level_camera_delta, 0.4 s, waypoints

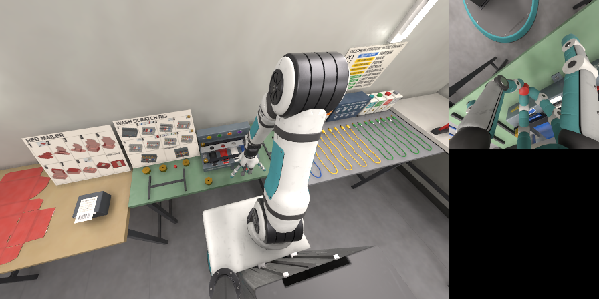R 126 768 415, 0 100 0, -23 0 97, 13, tips 0 -14 146, 94 -31 143, 8 12 146, -9 12 146, -99 -32 141. Base. Head -14 54. Camera 837, 0 81 58, 100 0 0

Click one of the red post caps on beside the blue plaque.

R512440538500500500487t500515491i494502503m493489493r506489493l498500499 B500500500
